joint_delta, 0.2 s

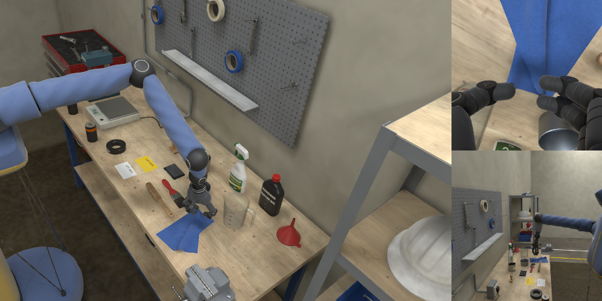R joints 99 4 119 91 63 0 58, 714 -673 85, 14 4 -99, -45 89 -3, 30, tips 0 -27 159, 15 26 160, -15 25 160. Torso joints 875. Camera 31 -1517 1298, 54 58 -61, 78 -62 10

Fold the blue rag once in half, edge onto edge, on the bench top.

R482522472477525517408501t500500501i500499500m500500501
